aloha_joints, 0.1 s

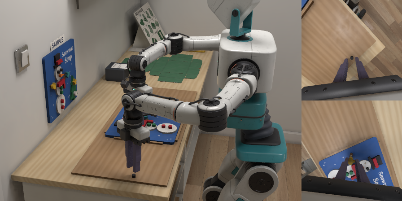R joints 88 -6 -91 67 89 -89 18, 462 88 880, -1 0 -100, 82 -58 -1, 27. L joints 85 75 -92 105 87 -84 -100, 416 403 856, 0 0 -100, -77 64 0, 28. Torso joints 330. Base. Camera 132 1714 1701, 15 -90 -40, -98 -17 1
[1.490, 1.312, -1.601, 1.837, 1.524, -1.471, -1.739, 0.22, 1.542, -0.096, -1.582, 1.171, 1.558, -1.560, 0.312, 0.21, 0.330, 0.000, 0.000, 0.000]

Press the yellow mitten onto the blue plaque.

[1.490, 1.314, -1.602, 1.843, 1.518, -1.469, -1.735, 0.22, 1.534, -0.130, -1.586, 1.123, 1.541, -1.548, 0.336, 0.19, 0.330, 0.000, 0.000, 0.000]
